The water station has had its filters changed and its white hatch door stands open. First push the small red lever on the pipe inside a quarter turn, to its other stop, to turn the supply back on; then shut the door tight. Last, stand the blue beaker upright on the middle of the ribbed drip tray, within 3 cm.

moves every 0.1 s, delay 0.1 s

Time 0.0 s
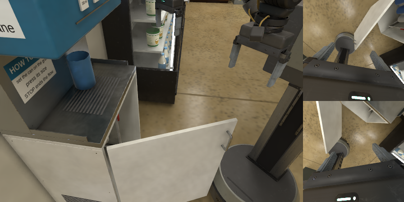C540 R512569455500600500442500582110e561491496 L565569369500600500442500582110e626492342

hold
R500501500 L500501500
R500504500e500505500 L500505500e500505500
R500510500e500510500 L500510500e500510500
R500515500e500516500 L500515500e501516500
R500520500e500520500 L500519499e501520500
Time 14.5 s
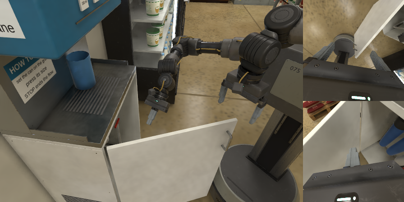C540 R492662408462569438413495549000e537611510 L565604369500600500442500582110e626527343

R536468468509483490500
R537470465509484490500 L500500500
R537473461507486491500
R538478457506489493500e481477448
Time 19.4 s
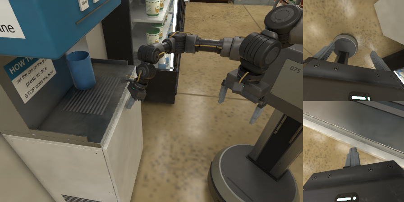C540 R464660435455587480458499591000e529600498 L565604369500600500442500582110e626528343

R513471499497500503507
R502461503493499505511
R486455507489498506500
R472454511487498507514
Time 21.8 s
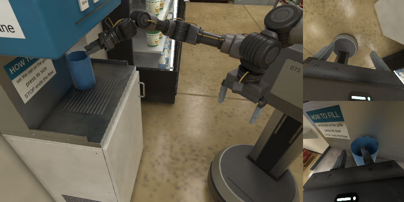C540 R418594458412538472470500595044e533588505 L565604369500600500442500582110e626527342

R470513484
R474516487
R481516491
R486517495
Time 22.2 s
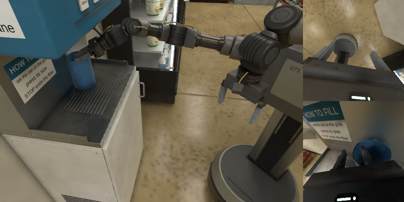C540 R407600453412538472470500595044e527588491 L565604369500600500442500582110e626527342

R489515496
R493510498
hold
R500500500
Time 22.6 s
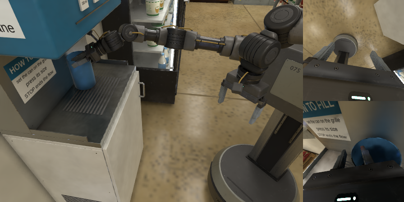C540 R403605452412538472470500595044e525589484 L565604369500600500442500582110e626527342

R501499500500500500460
R501500500500500500460
R500500499500500500460
hold
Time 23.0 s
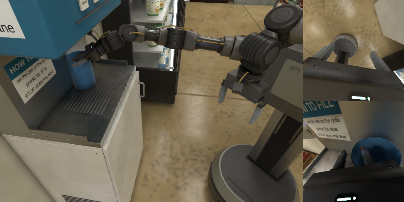C540 R403605451412538472470500595030e525589484 L565604369500600500442500582110e626527342

R500499500500500500470
R501499500
hold
hold
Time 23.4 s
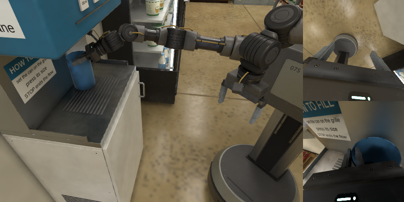C540 R403605451412538472470500595012e525589484 L565604369500600500442500582110e626527342

hold
hold
hold
R501491499
R503483496
